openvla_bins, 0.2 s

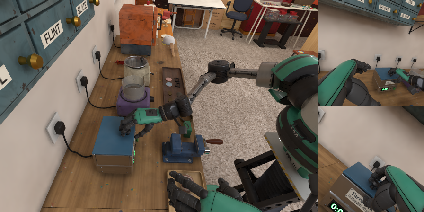R -102 108 687, -56 67 48, -80 -32 -50, 41, tips 15 24 125, 21 79 125, 4 80 126, -12 66 122, -28 69 109. L 86 162 398, -23 -9 97, 95 18 24, 96, tips 15 12 123, 21 -106 124, 4 -106 125, -13 -107 122, -28 -104 102. Camera 686, 8 -75 -66

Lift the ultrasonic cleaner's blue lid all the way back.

128 128 128 128 128 128 99 128 128 128 128 128 128 128 128 128 128 136 128 128 135 128 128 128 128 128 128 128 255 128 128 128 128 128 128 128 128 128 128 128 128 128 128 128
